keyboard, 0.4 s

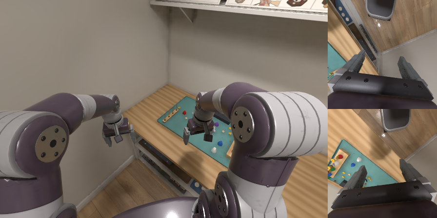R 148 520 355, 0 100 0, -97 0 -23, 94. L -192 524 348, 0 100 0, -97 0 -23, 94. Base. Head -13 43. Camera 1598, 0 68 73, 100 0 0

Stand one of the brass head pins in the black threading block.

B 48 -7 14.2
